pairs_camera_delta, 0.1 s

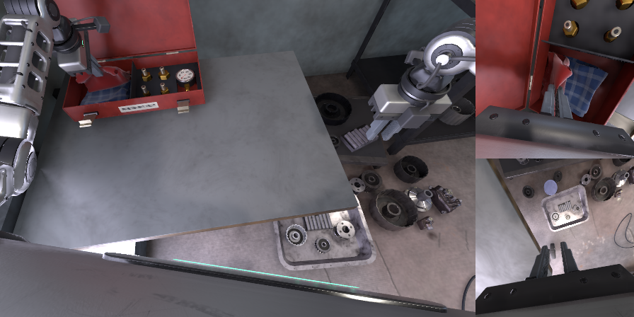R 313 -55 510, 0 50 87, 100 2 -1, 24. L -377 -237 619, -6 15 99, 18 97 -14, 4. Base. Head 8 60. Camera 495, 0 -50 -87

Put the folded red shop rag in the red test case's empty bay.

R: position x=+0 y=+0 z=+0 | L: position x=+1 y=+21 z=+6 rotation rx=-2.5 ry=+0.7 rz=+0.2 grip=-3 | base forward=+0 left=+0 turn_left=+0.0
